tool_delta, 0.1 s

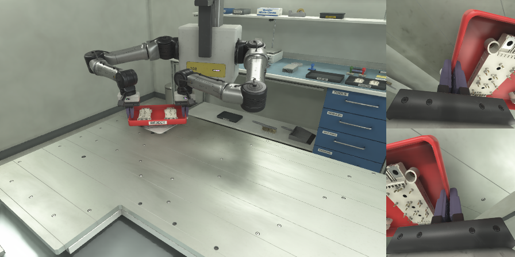R -295 511 1146, -1 100 0, -100 -1 -10, 4. L -40 515 1170, 0 100 0, -99 0 -10, 4. Base. Camera 576, 0 46 89, 100 0 0

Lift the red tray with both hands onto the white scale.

R496495518501500500497 L494496517500500500496
